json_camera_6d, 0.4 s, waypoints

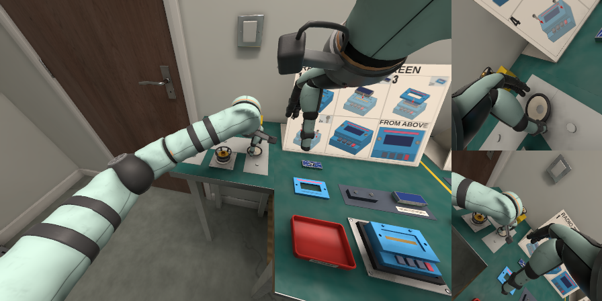R 126 -42 262, 3 74 67, 10 -67 74, 81, tips 13 -10 103, 18 89 104, 3 89 105. L 106 -14 542, 4 73 69, -44 63 -64, 62, tips 13 -2 104, 20 -77 106, 5 -76 105. Camera 390, -3 -74 -67
{"right": {"position": [0.126, -0.042, 0.262], "rotation": [-0.994, -0.046, 0.098, 0.104, -0.668, 0.737], "gripper": 0.081, "thumb": [0.013, -0.010, 0.103], "index": [0.018, 0.089, 0.104], "middle": [0.003, 0.089, 0.105]}, "left": {"position": [0.106, -0.014, 0.542], "rotation": [0.899, 0.275, -0.341, -0.437, 0.629, -0.643], "gripper": 0.062, "thumb": [0.013, -0.002, 0.104], "index": [0.020, -0.077, 0.106], "middle": [0.005, -0.076, 0.105]}}

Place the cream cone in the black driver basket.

{"right": {"position": [0.126, -0.042, 0.263], "rotation": [-0.994, -0.045, 0.099, 0.104, -0.668, 0.737], "gripper": 0.081, "thumb": [0.013, -0.010, 0.103], "index": [0.018, 0.089, 0.104], "middle": [0.003, 0.089, 0.105]}, "left": {"position": [0.106, -0.003, 0.551], "rotation": [0.899, 0.275, -0.341, -0.436, 0.629, -0.644], "gripper": 0.062, "thumb": [0.013, -0.002, 0.105], "index": [0.020, -0.077, 0.106], "middle": [0.005, -0.077, 0.105]}}
